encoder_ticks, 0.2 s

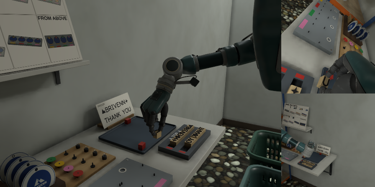R joints 10 66 -32 106 94 -56 -62, 400 -245 66, 1 0 -100, 25 97 0, 10, tips 15 29 124, 15 63 125, 7 45 63, -10 43 56, -22 42 51. Torso joints 780. Base. Camera 87 390 412, 49 -83 -29, -87 -50 -3
2164,2805,1682,3249,3114,1416,1347,10,15,29,124,15,63,125,7,45,63,-10,43,56,-22,42,51,780,0,0,2048

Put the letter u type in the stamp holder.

2098,2854,1698,3302,3081,1519,1463,0,15,38,121,16,54,122,7,45,63,-10,42,56,-22,42,50,780,0,0,2048
